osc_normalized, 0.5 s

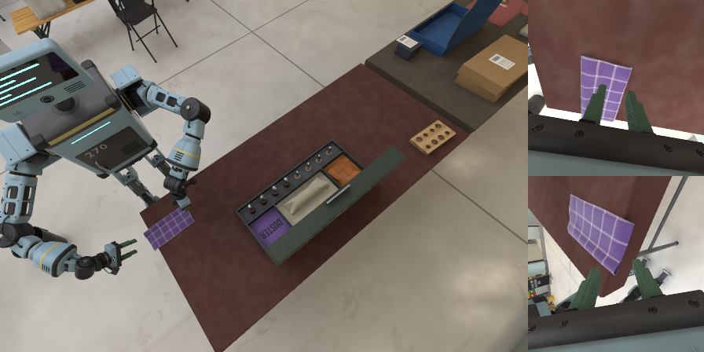R 469 -189 867, -14 70 -70, 47 -57 -67, 49. L 479 114 927, 0 -21 -98, 100 0 0, 30. Base. Camera 1099 252 2036, -41 21 -89, 60 80 -9

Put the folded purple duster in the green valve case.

[-0.032, -0.014, -0.136, 0.292, 0.298, -0.260, 0.11, 0.000, 0.000, 0.000, 0.000, 0.000, 0.000, 0.46, 0.000, 0.000, 0.000]
